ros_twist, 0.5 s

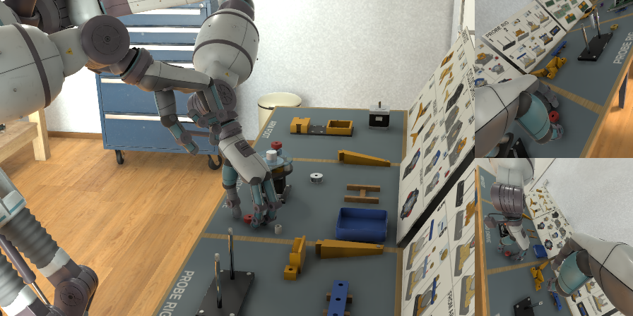R 618 -333 254, 32 -7 -95, 73 65 20, 10, tips 21 36 153, 24 79 155, 9 55 93. L 656 -154 20, 0 0 -100, -86 51 0, 45, tips 21 -26 153, 34 -89 154, 9 -92 154. Base. Camera 950 -1467 691, -21 90 -37, 98 22 -4

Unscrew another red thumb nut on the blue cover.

right_twist: {linear: {x: 0.000, y: 0.000, z: 0.000}, angular: {x: 0.00, y: 0.00, z: 0.00}}
right_gripper: {position: 0.011}
right_thumb: {thumb_x: 0.000, thumb_y: 0.000, thumb_z: 0.000}
right_index: {index_x: 0.000, index_y: 0.000, index_z: 0.000}
right_middle: {middle_x: 0.000, middle_y: 0.000, middle_z: 0.000}
left_twist: {linear: {x: -0.001, y: 0.000, z: 0.019}, angular: {x: 0.00, y: 0.00, z: 0.00}}
left_gripper: {position: 0.015}
left_thumb: {thumb_x: 0.005, thumb_y: -0.060, thumb_z: -0.010}
left_index: {index_x: -0.002, index_y: 0.021, index_z: -0.004}
left_middle: {middle_x: 0.000, middle_y: 0.024, middle_z: -0.004}
cmd_vel: {linear: {x: 0.000, y: 0.000}, angular: {z: 0.000}}
